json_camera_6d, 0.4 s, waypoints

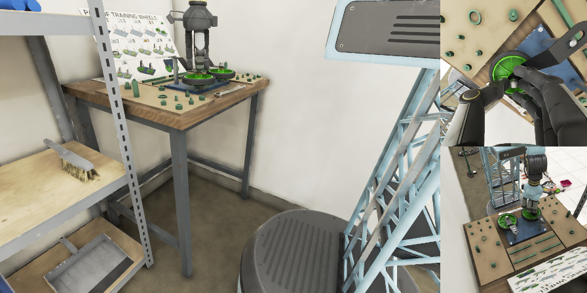R -78 -300 764, -4 87 48, -19 -48 86, 14, tips 0 -19 175, 30 8 177, 0 19 178, -30 8 177. Base. Camera 1012, 3 -87 -49
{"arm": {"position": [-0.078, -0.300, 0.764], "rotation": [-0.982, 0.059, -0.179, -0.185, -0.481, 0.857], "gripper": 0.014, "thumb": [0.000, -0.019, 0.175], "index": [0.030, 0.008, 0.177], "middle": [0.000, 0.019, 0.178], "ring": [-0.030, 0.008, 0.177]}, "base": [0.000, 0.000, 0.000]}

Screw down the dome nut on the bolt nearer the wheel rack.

{"arm": {"position": [-0.078, -0.300, 0.765], "rotation": [-0.846, -0.283, 0.453, 0.533, -0.392, 0.750], "gripper": 0.000, "thumb": [0.000, -0.016, 0.174], "index": [0.030, 0.008, 0.177], "middle": [0.000, 0.016, 0.177], "ring": [-0.030, 0.008, 0.177]}, "base": [0.000, 0.000, 0.000]}
